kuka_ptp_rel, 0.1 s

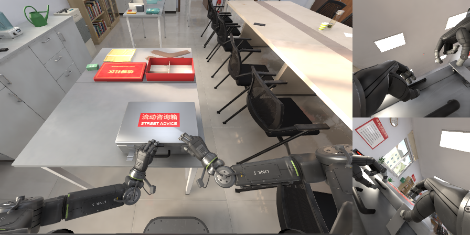R joints 57 47 -115 119 -67 -54 122, 424 -33 901, 61 50 -62, 49 39 78, 39, tips 14 13 104, 20 64 105, 5 64 105, -8 34 55, -18 33 50. L joints 19 44 -83 99 -107 -69 144, 422 88 882, 86 -45 -23, -25 1 -97, 21, tips 12 -22 105, 20 -56 106, 5 -56 106, -8 -34 55, -18 -33 50. Torso joints 757. Base. Head 0 50. Camera 127 -1 1423, 64 0 -77, 0 -100 0

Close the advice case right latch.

R: PTP_REL {A1 -0.15, A2 0.60, A3 -0.71, A4 1.14, A5 -0.49, A6 -0.75, A7 -0.49}
R: GRIP(34.3)
R: SET_thumb({thumb_x -0.3, thumb_y 1.1, thumb_z 0.7})
L: PTP_REL {A1 -0.86, A2 1.32, A3 -0.23, A4 2.14, A5 0.20, A6 0.06, A7 -1.42}
L: GRIP(33.4)
L: SET_middle({middle_x 0.4, middle_y -1.2, middle_z -0.1})
